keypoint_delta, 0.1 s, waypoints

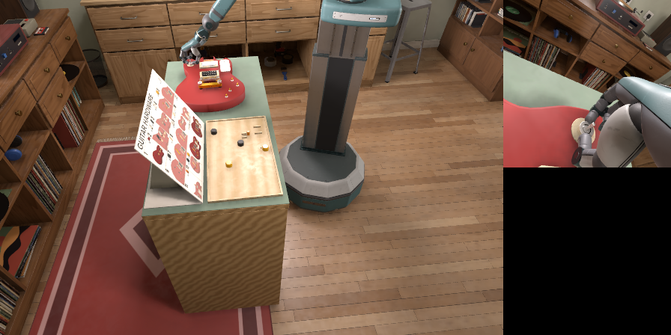R -320 825 1509, -3 99 -12, -96 0 27, 6, tips 15 31 107, 18 62 108, 7 43 65. Base. Camera 1728, -2 72 69, 100 2 0

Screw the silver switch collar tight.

R514507517464489463480489468t506516491i504482490m500501498 B500500500
